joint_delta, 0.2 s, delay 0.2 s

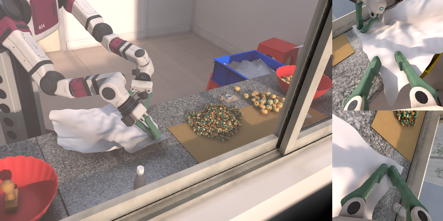R joints 40 21 68 18 -62 -56, 674 -333 788, 72 1 -70, 61 -50 62, 4. L joints 61 -14 31 64 -57 -76, 563 -175 769, 14 -90 -40, -99 -15 0, 36. Torso joints 628. Camera 845 -1125 1433, -15 82 -56, 97 23 8

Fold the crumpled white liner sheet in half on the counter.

R463565693545347549503 L518503461519511480501
